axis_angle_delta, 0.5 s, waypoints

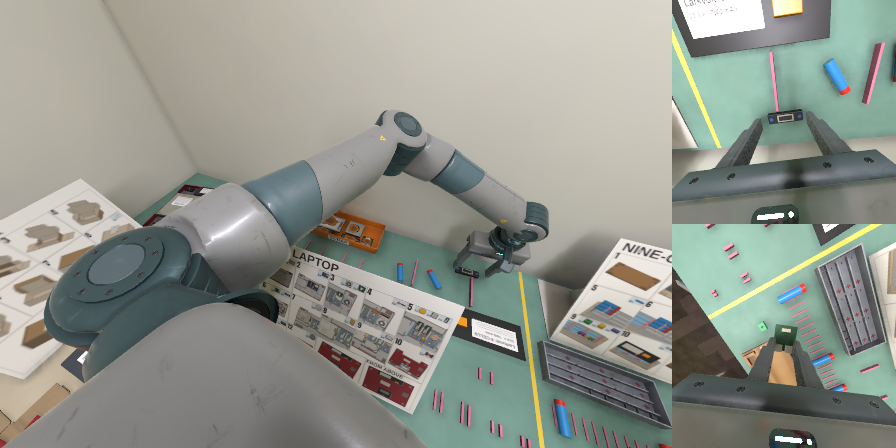R 403 -413 93, 0 0 -100, 95 -31 0, 32. L 661 -45 38, 14 5 -99, -36 93 0, 82. Base. Head 40 49. Camera 115 47 657, 50 43 -75, 64 -76 0

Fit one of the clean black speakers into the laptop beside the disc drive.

right position: 0.0 0.0 0.0; gripper: 0.0
left position: 0.2 0.5 -2.0; rotation: -0.60 -0.36 0.71 0.1
base: 0.0 0.0 0.0
